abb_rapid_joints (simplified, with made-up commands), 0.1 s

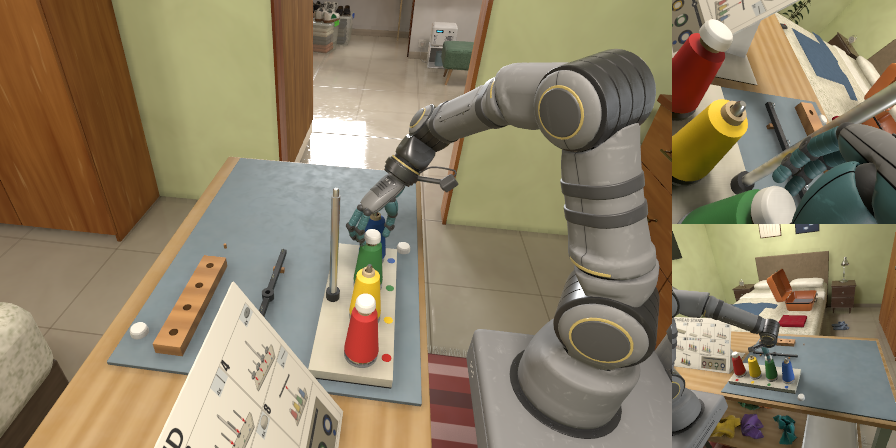R joints 26 16 -32 111 51 67 -118, 355 -232 163, 0 0 -100, 83 56 0, 40, tips 12 13 105, 18 65 105, 3 66 105. Torso joints 530. Base. Camera 352 420 662, 9 -80 -59, -99 -13 3
MoveAbsJ [25.7,16.4,-32.3,111.1,51.2,67.0,-117.6], v10, fine, tool0;
g_MoveTo 39.7;
Set_thumb [12.5,13.1,104.6];
Set_index [18.0,65.2,104.8];
Set_middle [2.9,65.6,104.9];
Set_torso [529.8];
Set_base [0.0,0.0,0.0];

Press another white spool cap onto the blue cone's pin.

MoveAbsJ [25.4,15.3,-32.6,110.2,50.1,68.0,-116.0], v50, fine, tool0;
g_MoveTo 40.2;
Set_thumb [12.6,12.3,104.6];
Set_index [17.9,65.6,104.7];
Set_middle [3.0,65.4,104.9];
Set_base [0.0,0.2,0.0];
